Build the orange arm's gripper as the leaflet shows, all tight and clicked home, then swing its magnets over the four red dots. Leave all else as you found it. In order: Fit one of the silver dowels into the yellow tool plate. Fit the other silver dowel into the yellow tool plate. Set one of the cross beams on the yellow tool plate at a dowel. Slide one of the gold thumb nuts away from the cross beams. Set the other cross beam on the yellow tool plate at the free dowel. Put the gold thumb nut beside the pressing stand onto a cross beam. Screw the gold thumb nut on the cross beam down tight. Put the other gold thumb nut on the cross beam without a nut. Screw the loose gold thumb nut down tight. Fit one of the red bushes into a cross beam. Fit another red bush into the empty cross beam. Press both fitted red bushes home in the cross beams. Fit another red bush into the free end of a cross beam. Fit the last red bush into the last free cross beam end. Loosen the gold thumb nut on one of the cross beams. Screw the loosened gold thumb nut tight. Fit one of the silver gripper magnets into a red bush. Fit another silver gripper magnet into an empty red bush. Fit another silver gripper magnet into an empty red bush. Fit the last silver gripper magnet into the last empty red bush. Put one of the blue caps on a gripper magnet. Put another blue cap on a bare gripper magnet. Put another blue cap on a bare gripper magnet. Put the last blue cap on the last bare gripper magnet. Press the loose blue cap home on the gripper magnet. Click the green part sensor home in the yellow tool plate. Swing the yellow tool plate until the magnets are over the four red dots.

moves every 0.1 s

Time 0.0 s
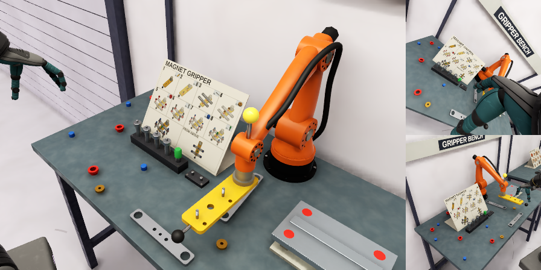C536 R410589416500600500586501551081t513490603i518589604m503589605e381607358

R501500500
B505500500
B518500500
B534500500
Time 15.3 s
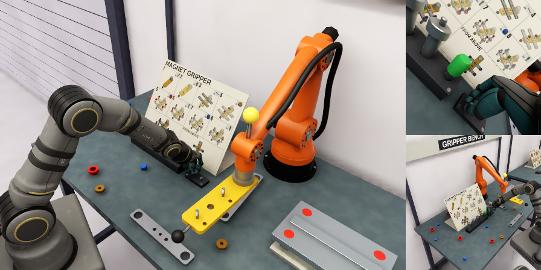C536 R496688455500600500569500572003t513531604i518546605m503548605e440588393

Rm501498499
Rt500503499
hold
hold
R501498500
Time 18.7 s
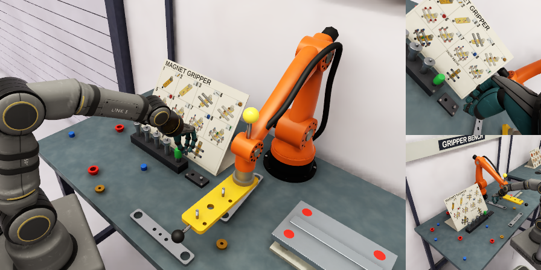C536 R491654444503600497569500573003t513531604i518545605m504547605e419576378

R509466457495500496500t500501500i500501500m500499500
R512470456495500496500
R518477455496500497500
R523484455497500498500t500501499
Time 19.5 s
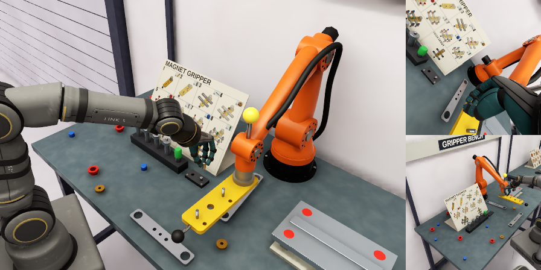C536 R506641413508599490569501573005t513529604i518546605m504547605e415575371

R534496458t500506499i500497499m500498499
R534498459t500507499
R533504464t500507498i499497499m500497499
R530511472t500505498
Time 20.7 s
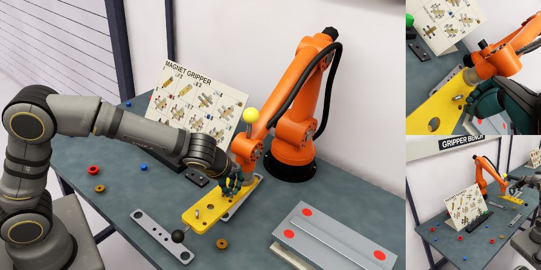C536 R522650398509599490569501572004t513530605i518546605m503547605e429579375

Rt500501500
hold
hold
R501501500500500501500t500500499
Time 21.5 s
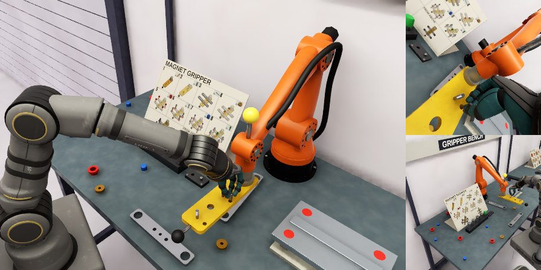C536 R522651398507599491569502572005t513529604i518546605m503547606e430579376

R501507500t500504499i500498499
R501507500501500502500t500505499i500497499
R501507500t500503499i500498499
R500506500i500499500
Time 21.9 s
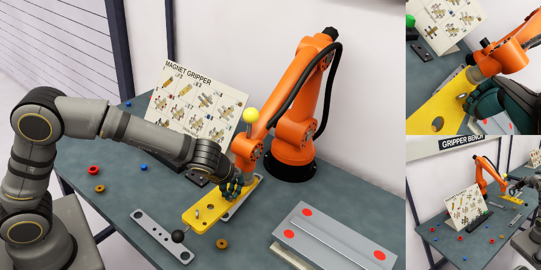C536 R523654398504600492569503573003t513531604i518545605m503547606e432580376

R500506500t499501500i500500501
R500505500i500501501
Rt499500500
hold
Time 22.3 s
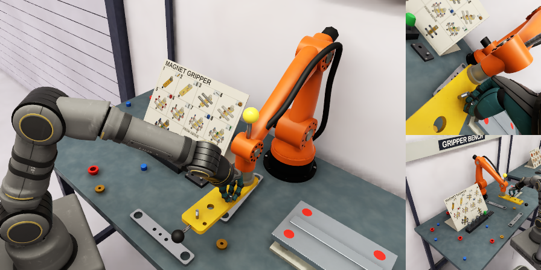C536 R523655398504600492569503572004t513530604i518546606m503547606e433580376

hold
hold
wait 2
R501499500
R501498500
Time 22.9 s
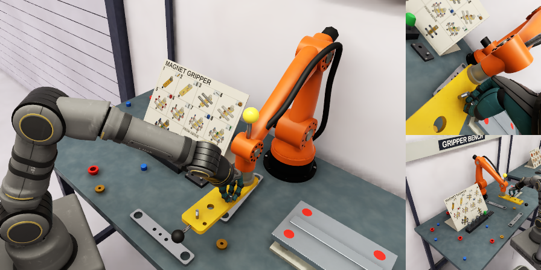C536 R523655398504600492569503573004t513530604i518546606m503547606e433580376

R501497500501500500500
R500497499503500500500
R500498499505500499500
R500499499507500499500
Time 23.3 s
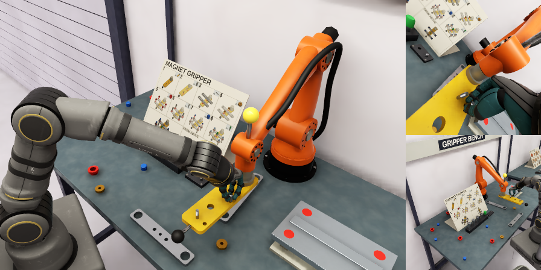C536 R523655398504600495569501573004t513530604i518546606m503547606e433580376

R500500499508500498500
R500500498509500498500
R500500498509500498500
R500499498508500498500
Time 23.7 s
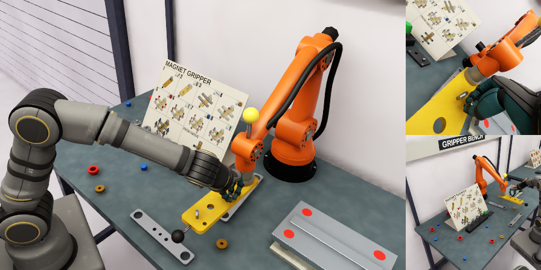C536 R523654397506600504569493572004t513530604i518546606m503547606e433580374

R500499499507500499500
R500499499506500499500
R500500499
hold
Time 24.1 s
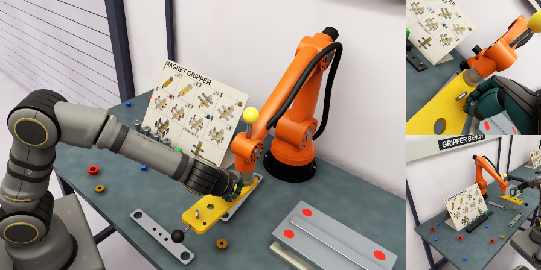C536 R522654397507599511569487571004t513530604i518546606m503547606e433580373

R500501500501500500500
hold
hold
hold
hold
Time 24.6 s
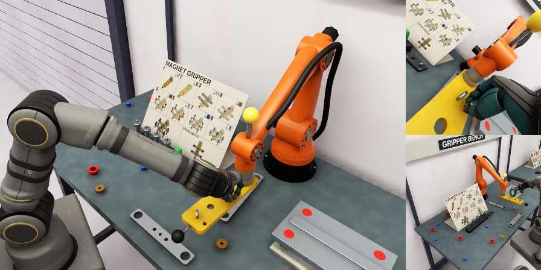C536 R522655397507599512569486571004t513530604i518546606m503547606e433580373

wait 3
R500501500
R500502500
hold
R501502500
R501502500
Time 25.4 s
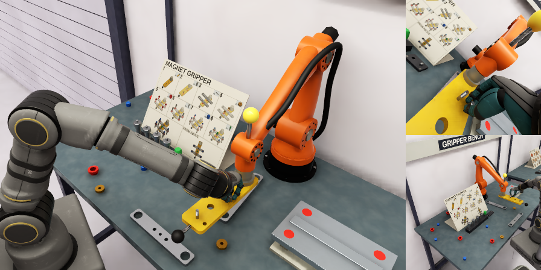C536 R522655397507599512569486571004t513530604i518546606m503547606e433580373

R501502500
hold
R501501500
hold
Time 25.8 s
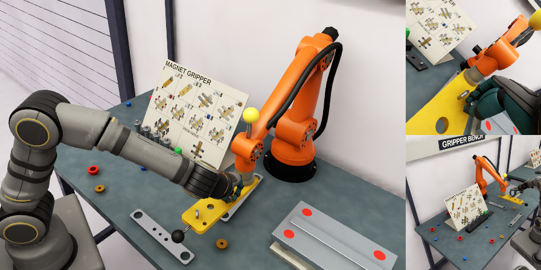C536 R522656397507599512569486571004t513530604i518546606m503547606e433580373

hold
hold
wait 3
Rt501500500m500499500
Rt500499500m500499500
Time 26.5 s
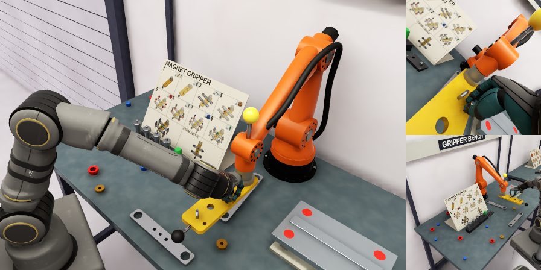C536 R523656397507599512569486571004t513530604i518546606m503547606e434580373

Ri500501500m500501500
Rt500498500i500502500m500502500
Rt500497500i500503500m500503500
Rt500496500i500504500m500504500
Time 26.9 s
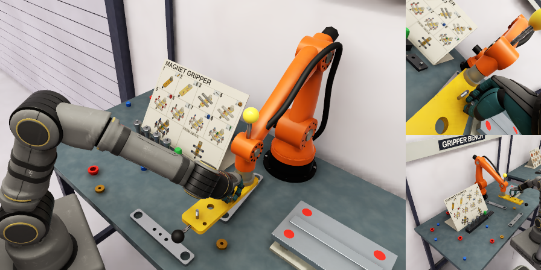C536 R523656397507599512569486571006t513529604i518547606m503548606e434580373

Rt500493501i500507500m500506500
Rt500493501
Rt500492501i500504500m500502500
Ri500501500
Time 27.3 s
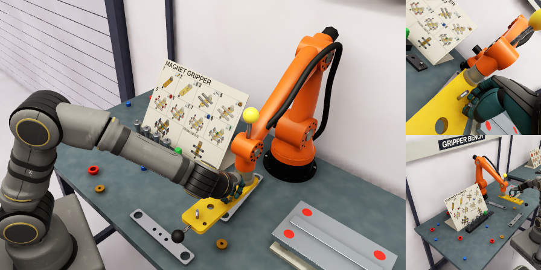C536 R523656397507599512569486571015t513526604i518553606m503554606e434580373

Rt500493501
hold
Rt499494501
hold
R500501500
R500500500
R500498501499500500500
R500496501498500501500
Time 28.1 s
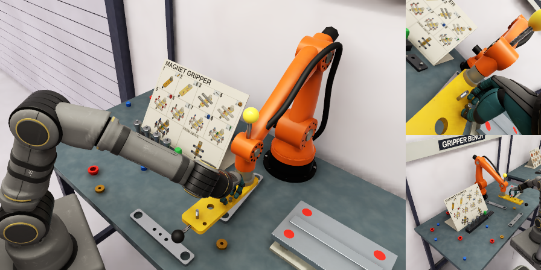C536 R523655398507599512569486571020t513521605i518554606m503553606e433580373

R501494501497500502500t500498501
R502492502496500503500t500503500
R502491502494500504500t500506500
R502491501494500504500t500506499m500500499
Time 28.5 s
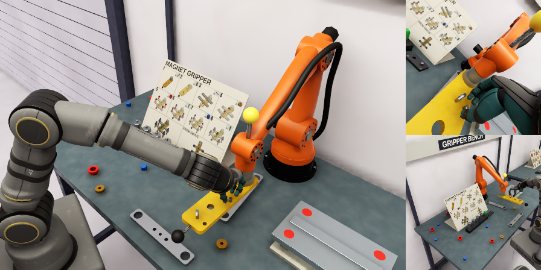C536 R523653398505599509569490572022t512519605i518554606m503553606e433580374

R501492501494500504500
R501493500495500503500
R500495500496500502500
R501496500497500502500
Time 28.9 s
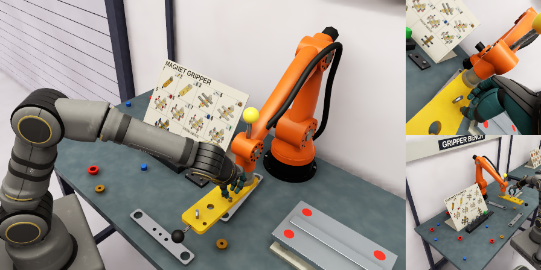C536 R523651398501600502569498572016t512525604i518554606m503553605e433580375

hold
R501499500
hold
hold
hold
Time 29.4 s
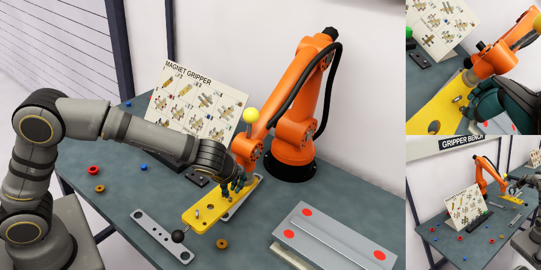C536 R523650398500600500569500572016t512525604i518554606m503553605e433580375

hold
R501500500t500504500i500494500m500496500
R501501500
R502502500t500504500i500494500m500496500
R503503501t500504500i500494499m500495500
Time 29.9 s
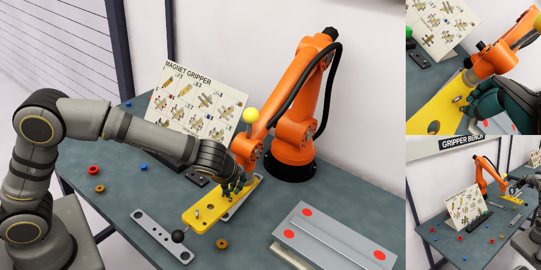C536 R523651398500600500569500572008t513528604i518548606m503549605e434580375

R503504501t500504500i500494500
R502504501t500504500i500494500m500495500
R501503501t500504500m500495500
Rt500505500
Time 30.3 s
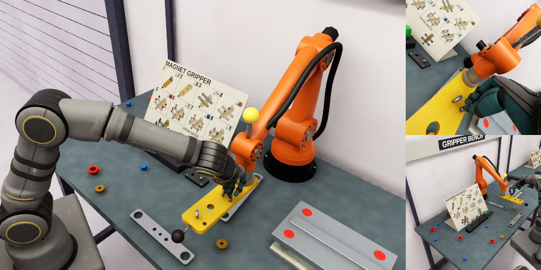C536 R524652398500600500569500572000t513532605i518542606m503544605e435581376

Rt500505500
R501500500t500504499i499497499
Rt501508497i499494498m501497499
hold
Rt501508497
Rm500498499
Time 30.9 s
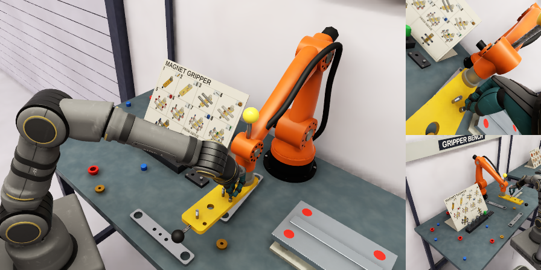C536 R524652398500600500569500572000t512535604i517542605m504541605e435581376

Ri499494498
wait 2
R500501500
R500502500
R501503500
R501504500
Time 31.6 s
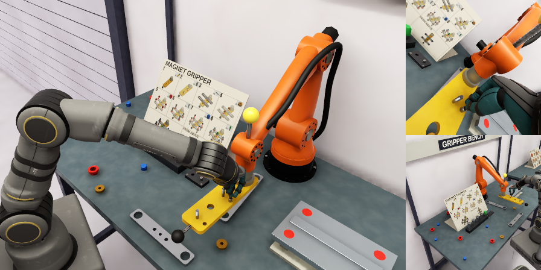C536 R524653398500600500569500572000t512535604i517542605m504541605e435581376

R502504500
R501504500
R500503500
R500504499
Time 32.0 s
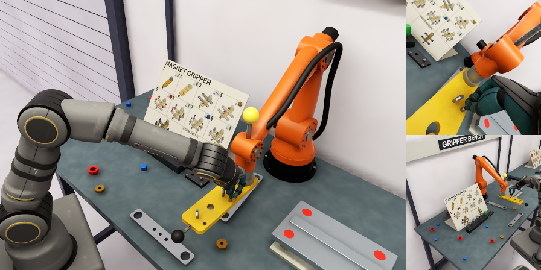C536 R524653398500600500569500572000t512536604i517542605m504541605e435581376

hold
hold
hold
R501504500i500494498
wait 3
R500503500
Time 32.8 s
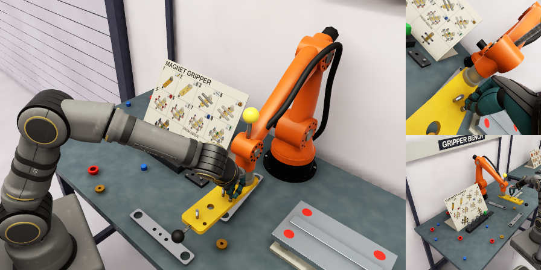C536 R524653398500600500569500572000t512536604i518542605m504541605e435581376

R500502500
R500500500
R501498499
R501497499
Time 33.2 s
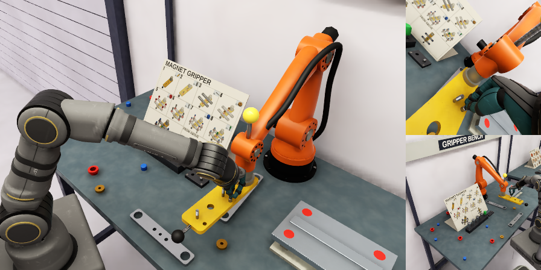C536 R524653398500600500569500572000t512536604i518542605m504541605e435581376

R501496500
hold
R501498500
hold
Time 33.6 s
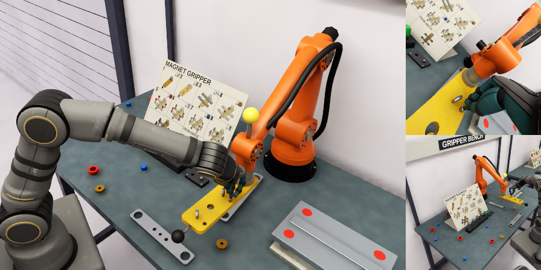C536 R524652398500600500569500572000t512536604i518541605m504541605e435581376

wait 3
Ri499495498
Rt501501499i499500500m500503500
Rt501494500i500508500m500509500
Rt501490500i501512501
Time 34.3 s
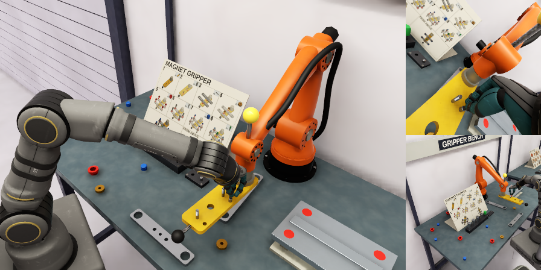C536 R524652398500600500569500572000t512533604i518544606m504546605e435581376

Ri500512501m500510501
Ri500507500
hold
hold
R500500500
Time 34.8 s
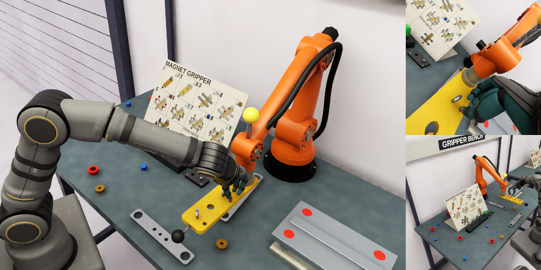C536 R524652398500600500569500572015t513525604i518553605m503554606e435581376

R499500499
R498500499
R497500498
R496501498
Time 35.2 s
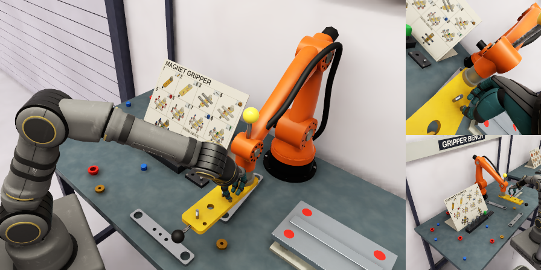C536 R523652398500600500569500572016t513525604i518553605m503554606e435581375

R497502498
R498504498
R499505499
R500506500
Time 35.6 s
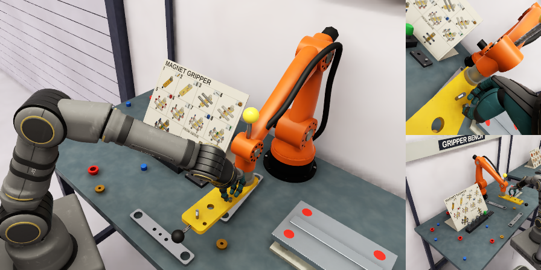C536 R523653397500600500569500572016t513525604i518553605m503554606e434580375

R500506500
R500506500
R500504500
hold
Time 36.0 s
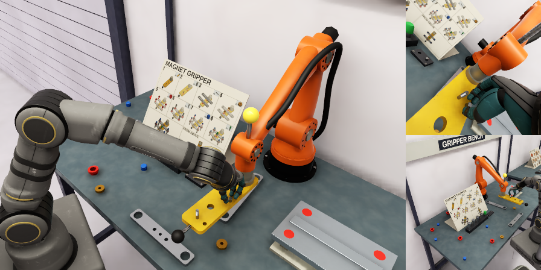C536 R522655397500600500569500572016t513525604i518553605m503554606e435581375

hold
Ri500498500m500498500
Rt500504501i500495500m500495500
hold
Rt500504500
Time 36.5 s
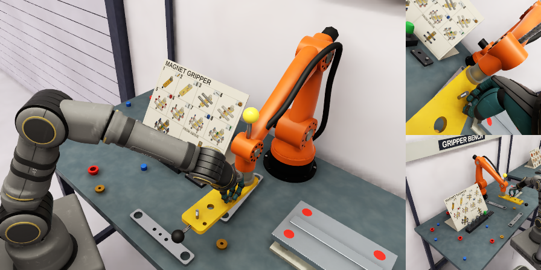C536 R522655397500600500569500572009t513528605i518549606m503549606e435581375

Rt500504499i500497499m500497499
Rt500502500i500499500m500499500
Rt500501500
Ri500501500
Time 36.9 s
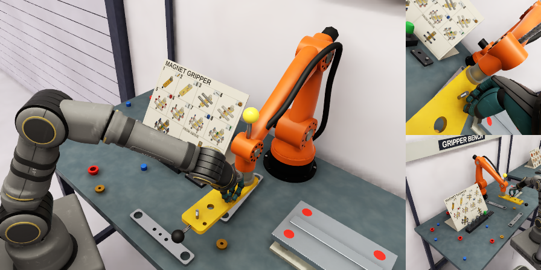C536 R522655397500600500569500572006t513530605i518548605m503549606e435581375

hold
Rm500499499
Rt500501500
hold
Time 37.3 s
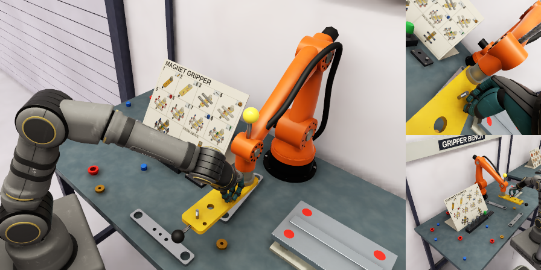C536 R522655397500600500569500572006t513530605i518548605m503548605e435581375

hold
hold
Rt499501499
R501499500
R501498499
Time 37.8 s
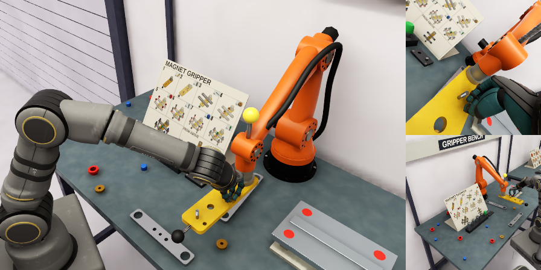C536 R523655397500600500569500572005t513530604i518548605m503548605e435581375

R500498499
Rt500501500
hold
R500499500
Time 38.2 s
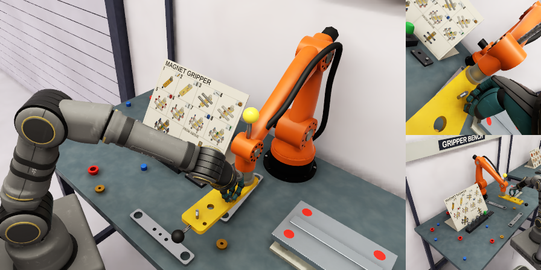C536 R522655397500600500569500572005t512530604i518548605m503548605e434581375

hold
hold
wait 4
R500501500
R500502500
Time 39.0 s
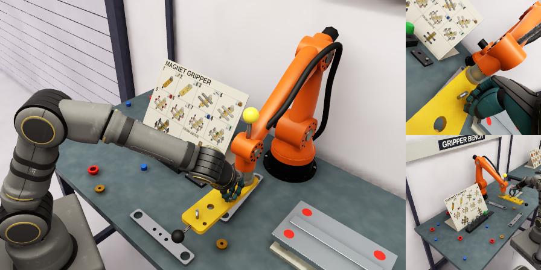C536 R522655397500600500569500572005t513530604i518548605m503548605e434580375

R500503500
hold
hold
hold
Rt500498500i500503500m500502500
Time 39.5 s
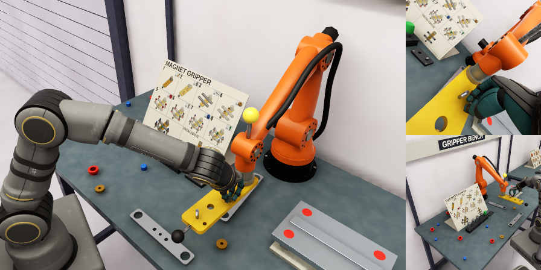C536 R522655397500600500569500572005t513530604i518548605m503548605e434581375

Rt500495500i500505500m500506500
Rt500494500m500506500
Rt500496500m500504500
Rm500501500
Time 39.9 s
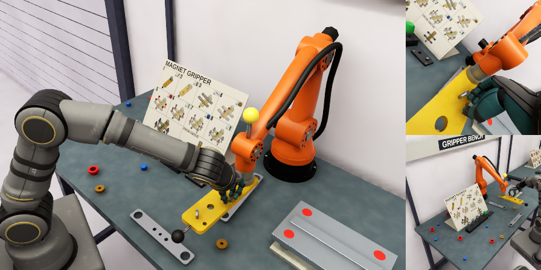C536 R522655397500600500569500572016t512525604i518553605m503554605e434581375

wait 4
R501499500
R501497500
R500494500
R500492500
R500492500
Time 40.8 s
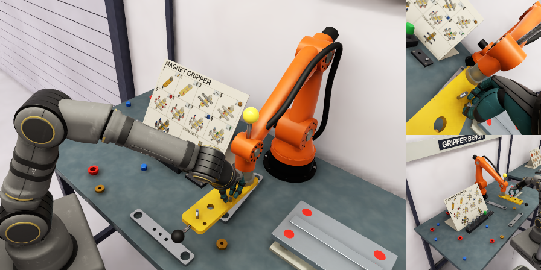C536 R522654397500600500569500572016t512525604i518553605m503554605e434580375

R501494500
R501495500
hold
hold
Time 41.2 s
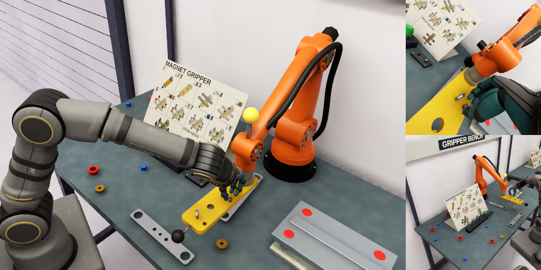C536 R522652397500600500569500572016t512525604i518553605m503554605e434580375

R500499500
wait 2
R502501500t500505500i500496500m500495500
R503502501
R503503501t500505500i500496500m500495500
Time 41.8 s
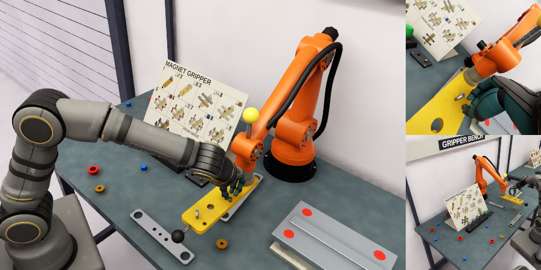C536 R523652398500600500569500572010t513528604i518551605m503551605e434580375

Rt500505500i500495500m500495500
Rt500504500i500495500m500495500
R500500500t500504500i500495500m500495500
Rt500505500i500495500m500495500
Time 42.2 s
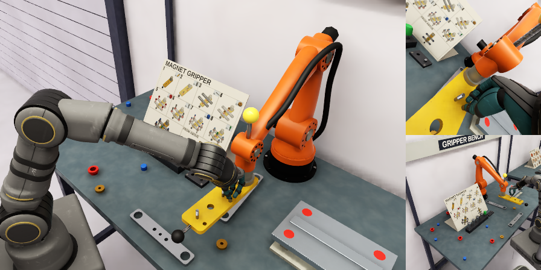C536 R523653398500600500569500572000t513533604i518546605m503545605e434581375

Rt500503499i500497499m500499499
Rt502514495i499490496m500495498
Rt503526486i498482491m501491495
Rt505534479i497477487m501488494
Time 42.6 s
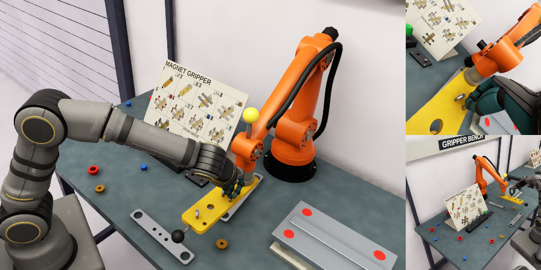C536 R523653398500600500569500572000t512538603i518543605m504541604e434580375

Rm501489494
Rt506529481
R501501499
R501502499
